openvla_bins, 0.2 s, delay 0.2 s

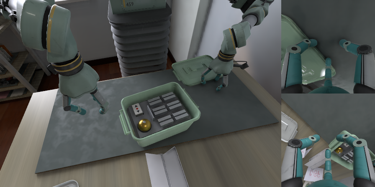R -143 38 424, 7 64 77, 86 -43 28, 49, tips 0 -33 146, 28 16 146, -29 16 146. L 362 -54 699, 7 64 76, 29 72 -63, 66, tips 0 41 147, 36 -20 147, -36 -20 147. Base. Camera 554, -7 -64 -76

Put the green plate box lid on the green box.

128 128 128 128 128 128 89 128 128 128 128 128 128 128 128 128 128 127 126 128 128 128 119 128 128 128 128 128 128 128 128 128 128 128 128
